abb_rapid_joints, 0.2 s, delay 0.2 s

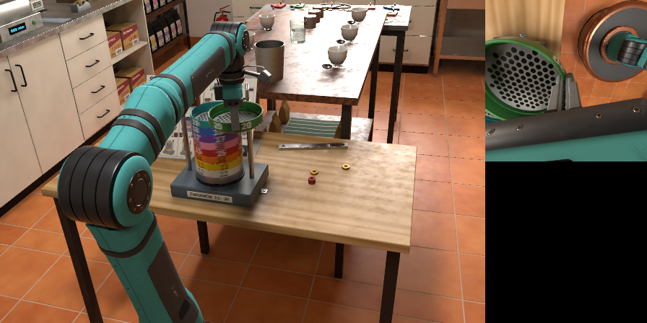R joints -23 -21 108 -1 93 -111, 408 142 322, 0 -1 -100, -72 -69 0, 2. Base. Camera -422 -680 876, 62 61 -49, 67 -74 -6
MoveAbsJ [-22.5,-21.0,107.8,-0.5,93.1,-111.4], vmax, fine, tool0;
g_MoveTo 2.3;
Set_base [0.0,0.0,0.0];

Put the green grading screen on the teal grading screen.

MoveAbsJ [-35.7,-13.3,101.4,0.1,91.7,-97.2], vmax, fine, tool0;
g_MoveTo 0.3;
